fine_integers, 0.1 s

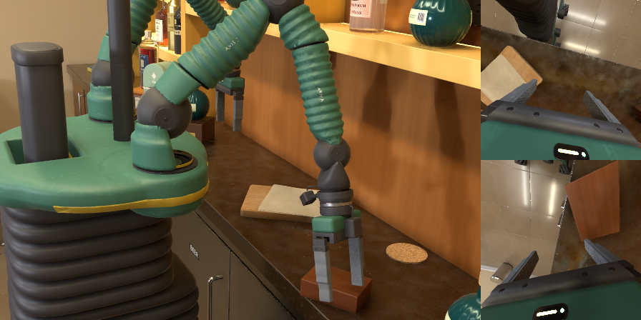R 325 -471 83, -3 -30 -95, 91 38 -15, 110. L 438 293 208, 0 0 -100, 0 100 0, 110. Base. Camera -303 -1259 681, 43 84 -33, 90 -44 2
32468,-47137,8298,16228,24892,-4128,10986,43786,29286,20842,1,-31393,1,11000,0,0,0

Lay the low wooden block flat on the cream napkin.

34722,-43374,9025,16100,26197,-2452,10986,43765,29284,20836,0,-31393,-4,11000,5,-19,-1
